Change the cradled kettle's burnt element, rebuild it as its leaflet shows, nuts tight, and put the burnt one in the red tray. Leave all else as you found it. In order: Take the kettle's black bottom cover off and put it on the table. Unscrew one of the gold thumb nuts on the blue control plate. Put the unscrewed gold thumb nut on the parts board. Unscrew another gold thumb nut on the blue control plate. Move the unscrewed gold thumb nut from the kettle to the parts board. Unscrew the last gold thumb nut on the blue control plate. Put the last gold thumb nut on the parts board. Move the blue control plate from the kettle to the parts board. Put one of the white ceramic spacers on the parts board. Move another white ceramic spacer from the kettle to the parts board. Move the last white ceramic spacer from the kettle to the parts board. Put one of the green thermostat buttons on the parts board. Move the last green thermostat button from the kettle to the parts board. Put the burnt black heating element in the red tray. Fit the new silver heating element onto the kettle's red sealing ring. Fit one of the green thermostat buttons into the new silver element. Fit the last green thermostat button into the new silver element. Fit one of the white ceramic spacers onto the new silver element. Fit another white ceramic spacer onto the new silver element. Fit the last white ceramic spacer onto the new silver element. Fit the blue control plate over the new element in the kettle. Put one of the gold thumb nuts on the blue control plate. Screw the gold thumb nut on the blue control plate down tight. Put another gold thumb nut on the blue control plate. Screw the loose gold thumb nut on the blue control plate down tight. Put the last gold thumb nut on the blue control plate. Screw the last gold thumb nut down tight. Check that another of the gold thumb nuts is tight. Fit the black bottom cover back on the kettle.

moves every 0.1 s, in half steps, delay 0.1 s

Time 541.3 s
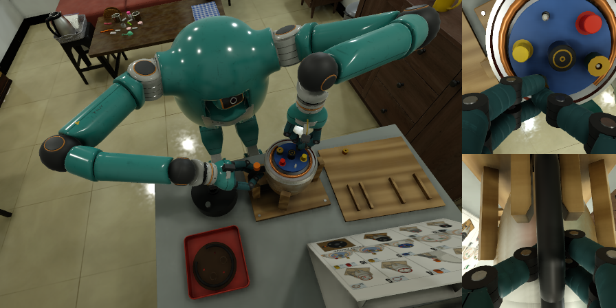C557 R500665331582554516481500598000t500504643i512510647m488505645e380615329 L530638343500600501412499547000t500503644i512497645m488496646e593590382

Rt500507495i500494497m500492496 L499514490499620501500e503522489
Rt500507496 L497514491499620501500e500524486
Ri500495498m500491496 L497514491500622500500e502522487
L497514491500620500500t500496498i500503499m500503498e500520489
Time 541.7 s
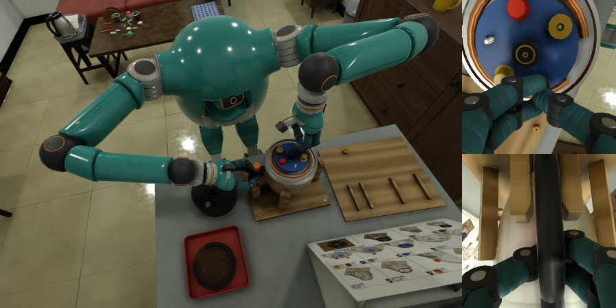C557 R500665331582554516481500598000t500504643i512509647m488505645e380615329 L531638343500600500470500595000t500504644i512498645m488497646e593593381

Rt500508496 L497514494501620501500e502520490
L497514494500620500500t500493497i500504498m500504498e502520490
Ri500495498 L499514496500622500500t500496499i500502499m500501499e500522489
L500512497500616500500i500502500e500536483
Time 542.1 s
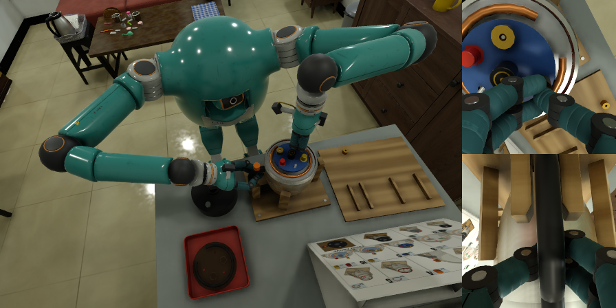C557 R500665331582554516481500598000t500504643i512509647m488505645e380615329 L530638342500600500564500577000t500504644i512497645m488497645e593597378

L503502497501576499500t500496499m500502500e497536480
Rt500508495 L503490497501532499500t500495498i500504499m500503499
Ri500495498 L500488497500508500500i500505498m500505498
Lt500494497
